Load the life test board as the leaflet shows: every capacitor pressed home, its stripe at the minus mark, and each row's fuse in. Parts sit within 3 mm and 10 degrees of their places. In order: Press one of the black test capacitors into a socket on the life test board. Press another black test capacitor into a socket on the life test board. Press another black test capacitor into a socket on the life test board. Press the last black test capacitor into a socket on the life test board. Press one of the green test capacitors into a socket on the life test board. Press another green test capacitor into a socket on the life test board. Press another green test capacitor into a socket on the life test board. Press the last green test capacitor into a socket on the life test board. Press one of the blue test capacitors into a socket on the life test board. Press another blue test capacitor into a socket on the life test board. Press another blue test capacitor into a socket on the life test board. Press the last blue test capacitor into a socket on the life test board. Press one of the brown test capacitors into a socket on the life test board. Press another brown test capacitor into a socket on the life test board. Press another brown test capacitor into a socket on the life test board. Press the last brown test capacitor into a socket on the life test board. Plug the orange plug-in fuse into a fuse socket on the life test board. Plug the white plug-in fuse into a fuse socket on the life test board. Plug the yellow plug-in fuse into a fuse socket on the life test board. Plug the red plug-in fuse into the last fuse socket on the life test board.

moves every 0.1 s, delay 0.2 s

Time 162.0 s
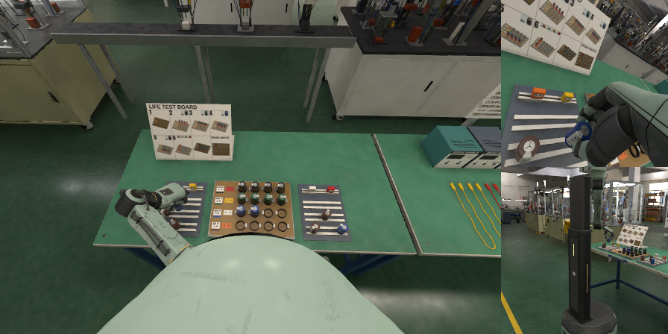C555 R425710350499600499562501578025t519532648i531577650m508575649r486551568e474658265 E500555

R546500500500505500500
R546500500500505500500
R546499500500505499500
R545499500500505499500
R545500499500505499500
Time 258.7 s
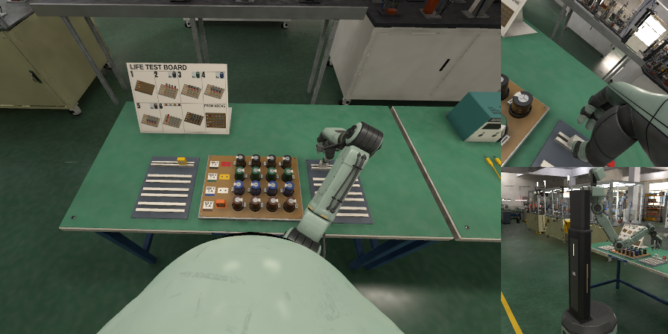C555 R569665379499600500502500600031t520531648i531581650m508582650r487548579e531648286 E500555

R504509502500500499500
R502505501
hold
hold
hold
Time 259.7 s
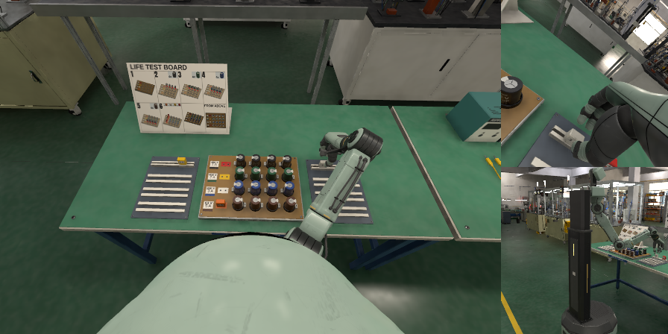C555 R573673380500600500503500600031t520531648i531581650m508582650r487548579e530649286 E500555

R500511500
R500509500
R500507500
R500505500
R500504500
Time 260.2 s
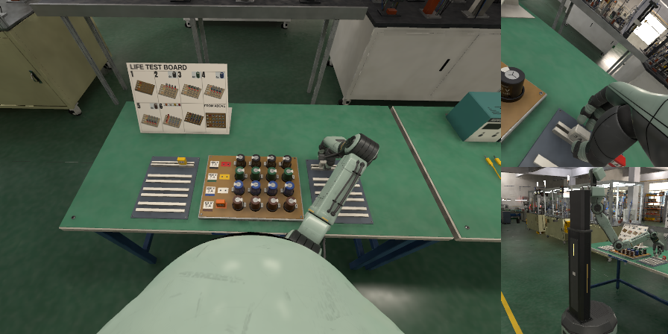C555 R573678381500600500503500600031t520531648i531581650m508582650r487548579e530650284 E500555

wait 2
Ri500499500m500499500
Rt500503500i500496500m500495500
hold
Rt500503500i500496500m500495500
Rt500503500i500496500m500495500
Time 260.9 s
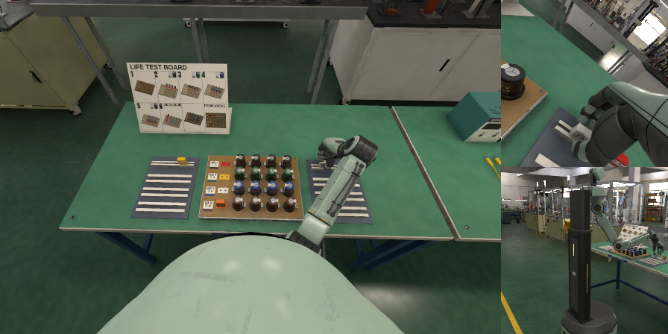C555 R573679381500600500503500600027t520533648i531579650m508579650r487548579e529650284 E500555

Ri500496500m500495500
Rt499503500i500496500m500495500
Rt499503500i500496500m500495500
Rt500503500i500496500m500495500
Rt500501500i500496500m501500500
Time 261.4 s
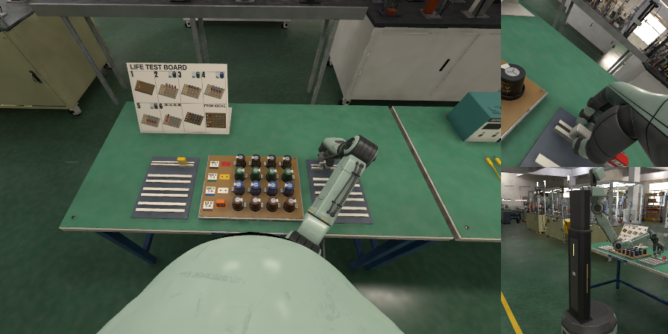C555 R573679381500600500503500600016t520537648i531573650m508571650r487548579e529650284 E500555

Ri499500500m500499499
Rt501511497i499496498m499494497r500500499
Rt502522493i498491496m499488495r500500496
Rt503529489i498486495m499485493
Rr500500496
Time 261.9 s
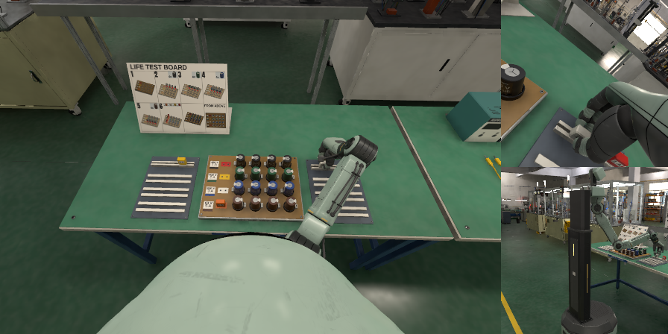C555 R573679381500600500503500600011t520539648i530570649m508569650r487548578e529650284 E500555

R499499500r500500497
R499495500r500500497
R500490500r500501497
R500483499
R500477499r500501497
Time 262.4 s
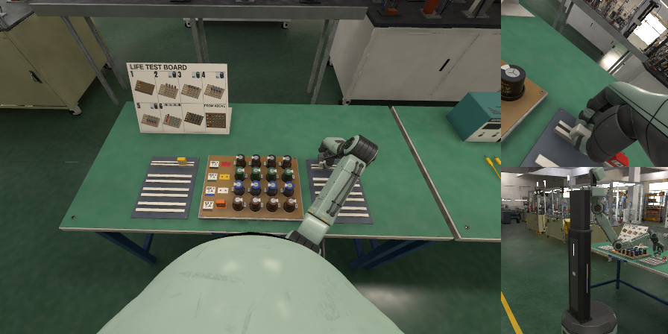C555 R572677381500600500503500600010t520540648i531570650m509569650r487548573e530649284 E500555

R496470499
R489466498r500501497
R477472495
R466480491
R458490488499499501500r500501499
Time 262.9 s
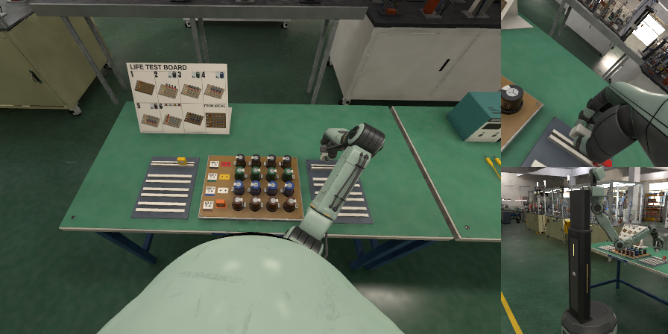C555 R569662380500600500503500600010t520540648i531570650m509569650r487550568e530648287 E500555

R455497487499498501500
R455501488
R455502488500499500500
R455502488500499500500
R455501489
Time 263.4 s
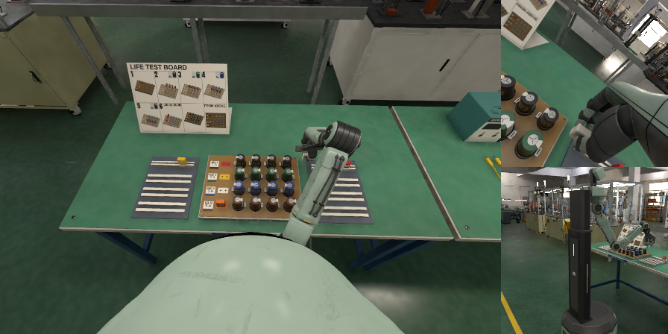C555 R546659373500600500501500600010t520540648i531570650m509569650r487551567e518655280 E500555

R456500489499499501500
R456500488499498501500
R457500487
R457500486
R457500487500499501500
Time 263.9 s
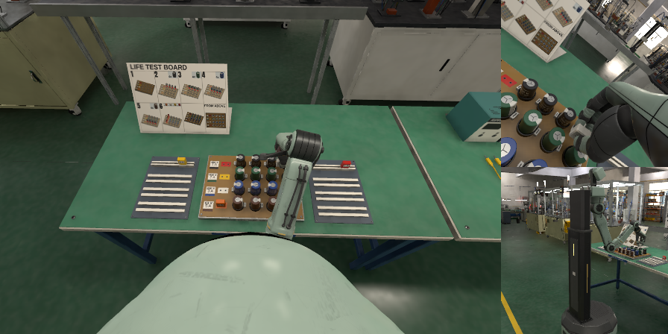C555 R521659366500600500499500600010t520540648i531570650m509569650r487551567e507659273 E500555

R457499488
R456499488499499500500
R456499488499498500500
R456499487
R457500488500499501500
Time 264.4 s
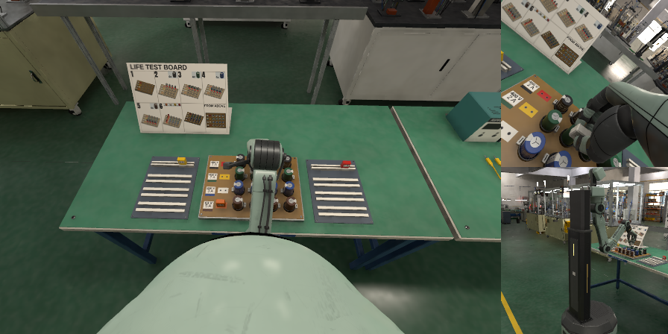C555 R494658358501600500497500600010t520540648i531570650m509569650r487551567e499661266 E500555

R459503489500499501500
R464508491
R473515493
R484521495500499501500
R493522498
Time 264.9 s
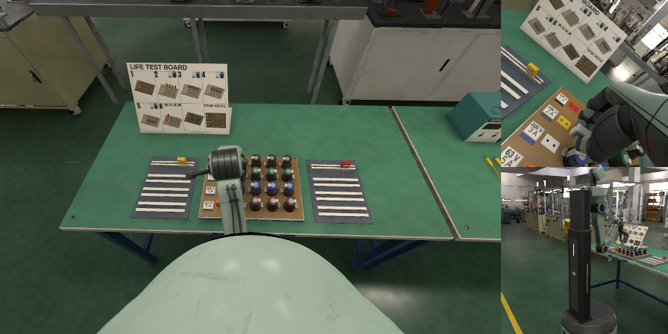C555 R475661353501600500496500600010t520540648i531570650m509569650r487551567e495662260 E500555

R498519500
R500513500
R500508500
R500504500
hold
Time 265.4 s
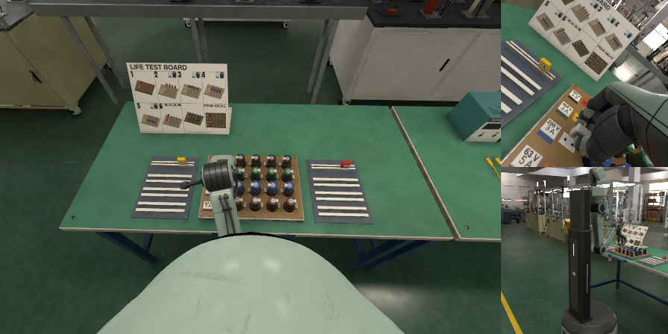C555 R472671352500600500496500600010t520540648i531570650m509569650r487551567e496663253 E500555

hold
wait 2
R500503500499501500500
R501506500499503499500
R501506500499503499500
R500505499499502500500
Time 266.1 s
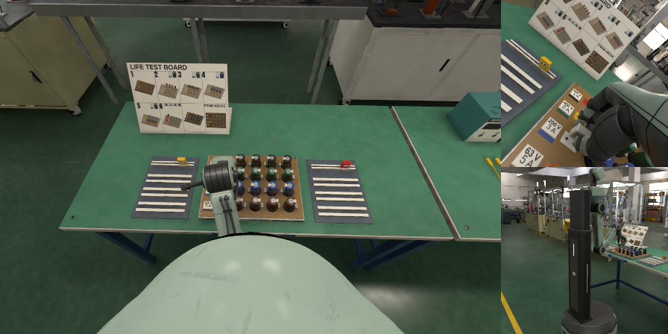C555 R472672352500600499497501600010t520540648i531570650m509569650r487551567e496663253 E500555

hold
Rt502526490
R501500500
hold
hold
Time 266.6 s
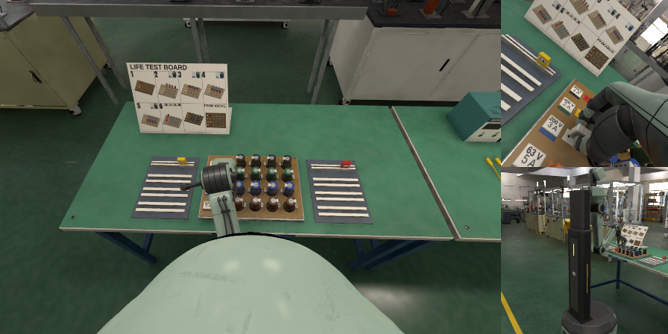C555 R472674352500600498499502600010t520540648i531570650m509569650r487551567e496663253 E500555

hold
R499500500
R499501500500501500500
R499502500
R500503500
R500504500
R501504499
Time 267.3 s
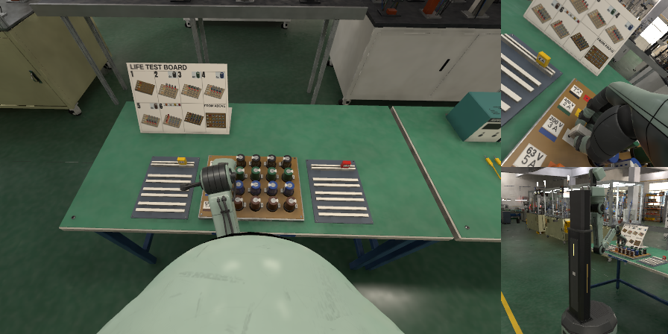C555 R472675352500600498500502600010t520540648i531570650m509569650r487551567e496663252 E500555

R500504499
R500504500
R500505500
R500506499
R500506499
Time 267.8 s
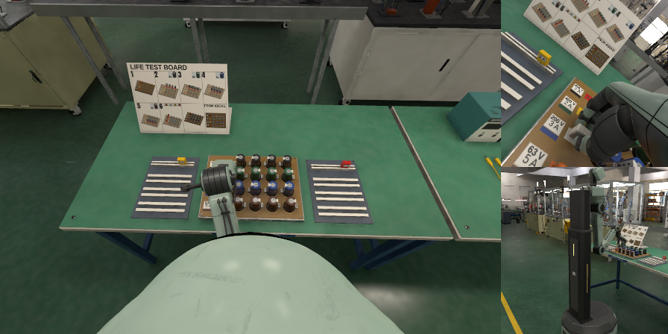C555 R472676352500600498500502600010t520540648i531570650m509569650r487551567e496663251 E500555

R500507499
R500508500
R499509500
R499509500
R500509500
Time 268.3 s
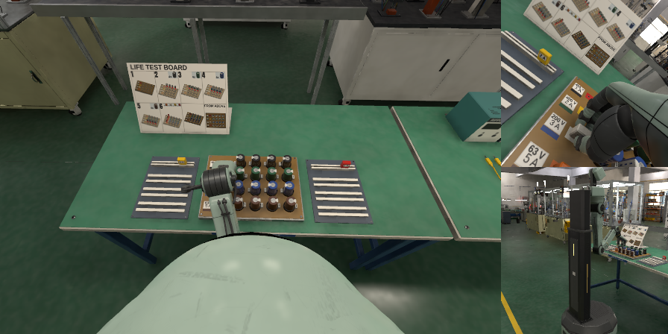C555 R472678352500600499500501600010t519540648i531570650m509569650r487551567e497664251 E500555

R500510499
R500500501
R500500500t503527490
hold
hold
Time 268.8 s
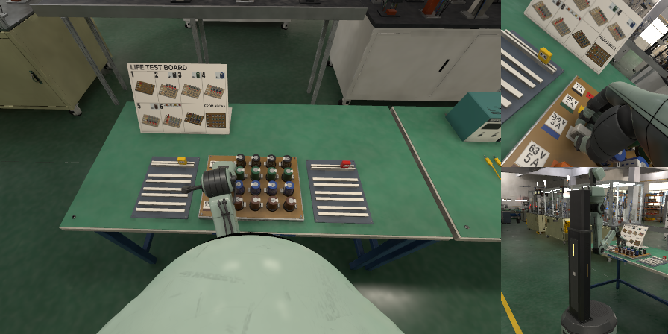C555 R472678352500600498500502600010t519540648i531569650m509569650r487551567e497664250 E500555

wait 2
Rt502521493i498490496m499489495
Rt501507498i499497499m500496499
Rt500499500i500501500m500501500
hold
Ri500501500
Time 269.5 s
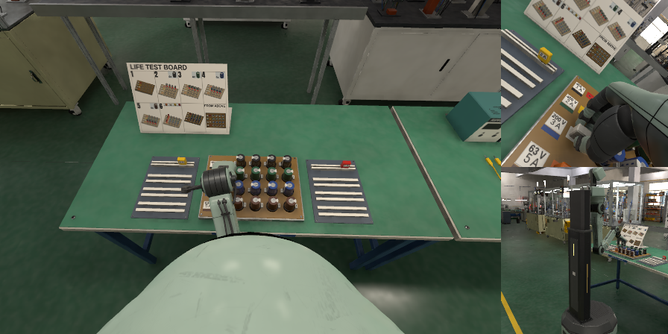C555 R472678352500600498500502600013t520539648i531571650m509571650r487551567e497664250 E500555

Rt500499500m500501500
Rt500497500i500503500m500503500
Rt500493500i500508500m500509500r500499504
Rt500492501i500510500m500511500r500497507
Rt500495501i500507500m500507500r500497508
Rt500499501i500502500r500499507
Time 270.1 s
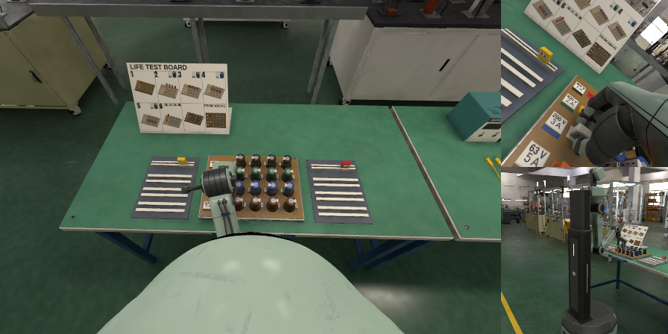C555 R472678352500600498500502600028t519532648i531579650m509579650r487550571e497664250 E500555

Rr500500505
Rt500501500
Rr500500502
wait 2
R500496500
R499492500
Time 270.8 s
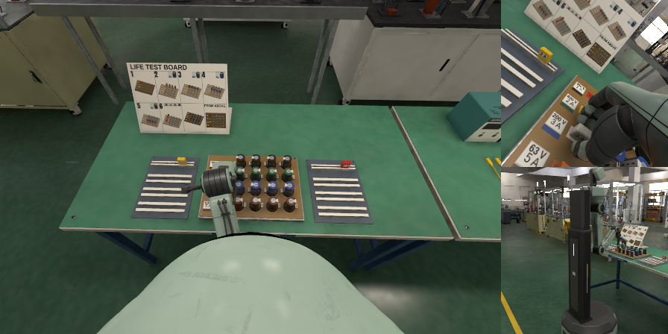C555 R472678352500600498500502600031t519531649i531581650m509582650r487548579e497664250 E500555

R499486500
R498481500
R490480506
R480481514
R470488521
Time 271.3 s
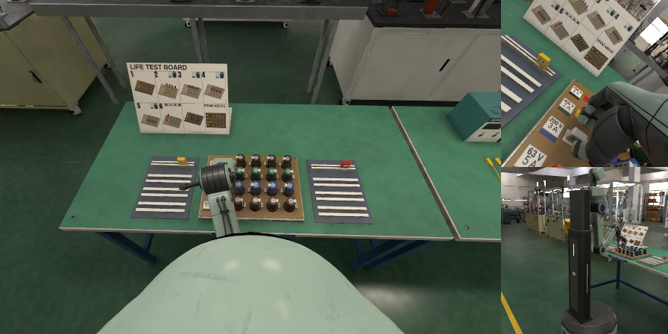C555 R471671352500600498500502600031t519531649i531581650m509582650r487548579e495663256 E500555

R464496525500501500500
R462499527
R462500528
R463500528
R465500527
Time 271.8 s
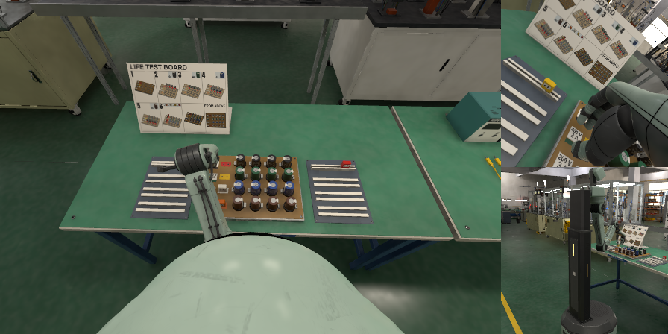C555 R453667365501600498501502600031t519531649i531581650m509582650r487548579e485658273 E500555

R468500525
R470501522502501501500
R475502518
R479502514
R484505512
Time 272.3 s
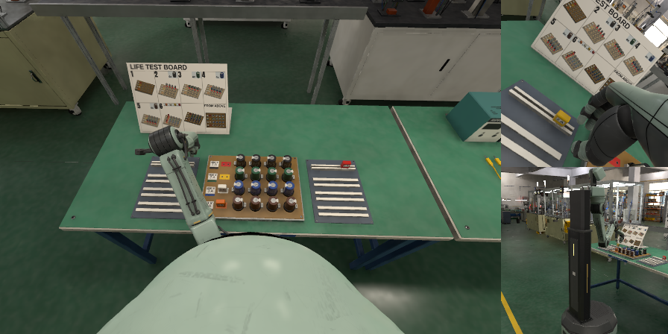C555 R434667378500600498502502600031t519531649i531581650m509582650r487548579e475652284 E500555

R488507509
R492506506
R496504504
hold
hold
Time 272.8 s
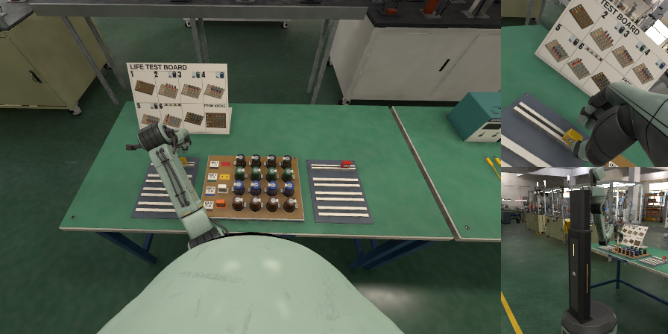C555 R427670383500600499502501600031t519531649i531581650m509582650r487548579e472650287 E500555

hold
hold
R500503500
R501506500500501500500
R501509500
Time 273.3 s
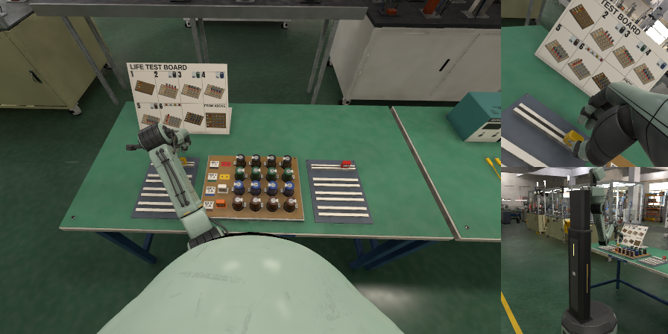C555 R427671384500600499502501600031t519531649i531581650m509582650r487548579e472650287 E500555

R501511500
R500511500
R500510500
R501508500
R501506500
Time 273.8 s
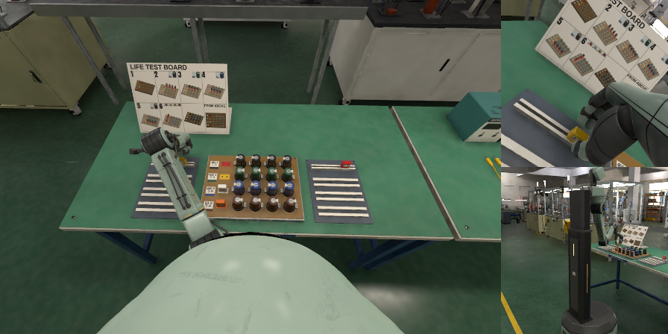C555 R427676384500600499503501600031t519531649i531581650m509582650r487548579e473651285 E500555

R500504500
R500503500
hold
hold
Rt500503500i500498500m499498500
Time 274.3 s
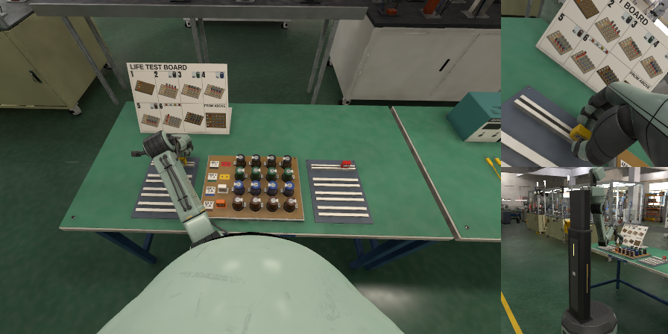C555 R428679384500600499503501600031t519531649i531581650m509582650r487548579e473651284 E500555

Rt500506500i500495500m499494500
Ri500495500
Rt500505500i500495500m500494500
Rt500505500i500495500m500494500
Rt500505500i500495500m500495500
Rt500505500i500495500m500494500
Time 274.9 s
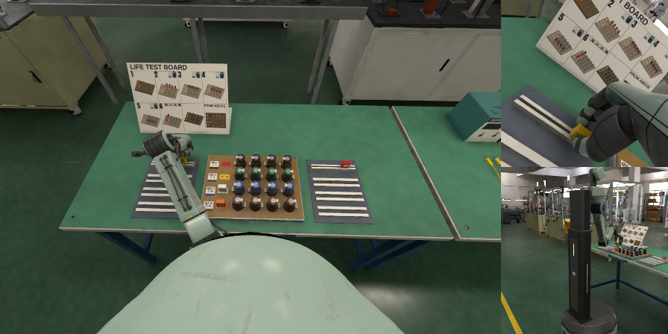C555 R428678384500600499503501600016t519539649i531574650m508574650r487548579e473651284 E500555

Rt500502499i500499499m500499499
Rt501513496i499495498m500494497r500500498
Rt502524491i498490496m499490494r500500496
Rt503531487i498486495m499486493
Rt503529488r500500496
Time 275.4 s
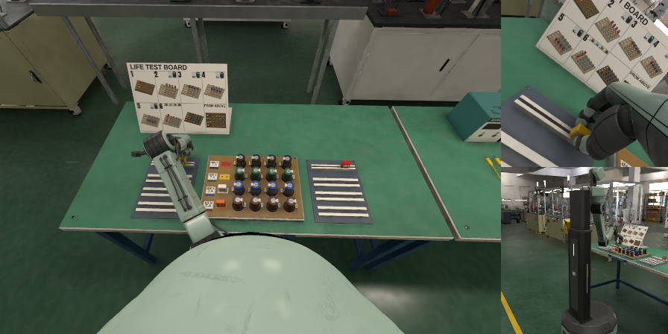C555 R428678384500600499503501600011t520541649i531572650m508571650r487549578e473651284 E500555

Ri498485494m499486493r500500497
Ri497485495r500500497
Rr500501497
R500499500
R500495499r500501497
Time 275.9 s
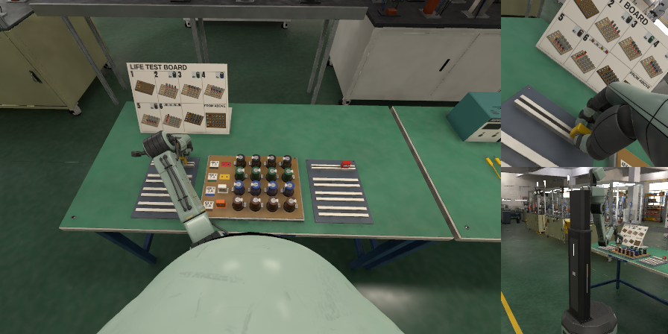C555 R428678384500600499503501600010t520542648i530572650m507571649r487549572e473651284 E500555

R500490499
R502484499i498485494r500501497
R505479497
R515478493500499500500
R527482489r500501499
